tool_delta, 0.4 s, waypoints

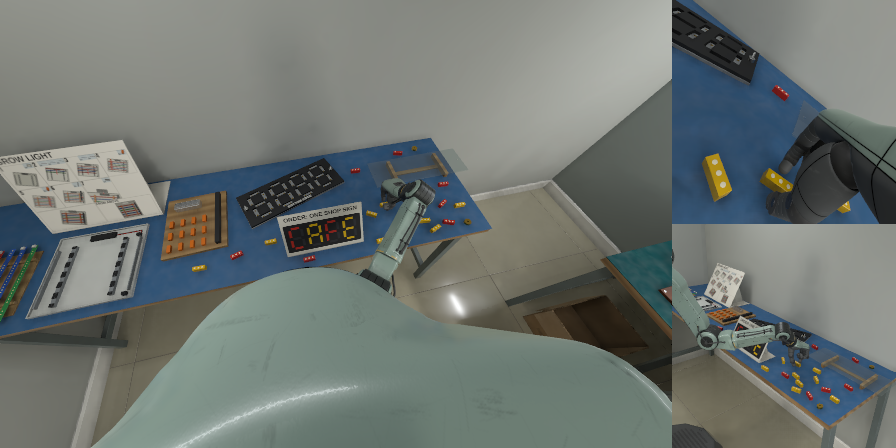R 213 774 570, -1 100 6, -23 -6 97, 15, tips 19 32 149, 20 80 150, 8 53 90, -13 49 79. Base. Camera 799, 0 86 51, 100 0 0

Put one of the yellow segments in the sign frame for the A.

R500500502500500500501t500500500i500501501m500500500r500500499
